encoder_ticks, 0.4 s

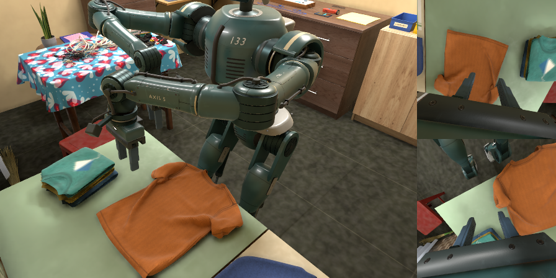R joints 105 33 -103 125 -83 79 -77, 334 -86 188, 1 -1 -100, 23 97 0, 51. L joints 99 20 -96 85 94 -87 64, 511 58 217, 8 1 -100, 0 -100 -1, 50. Torso joints 392. Base. Camera 747 640 738, -53 -59 -61, -75 67 -1
3239,2419,875,3469,1104,2949,1175,51,3171,2279,961,3014,3115,1063,2781,50,392,0,0,2048

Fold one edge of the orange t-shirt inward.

3174,2370,836,3439,1025,2911,1133,48,3088,2169,939,2851,3065,1118,2735,47,392,0,0,2048
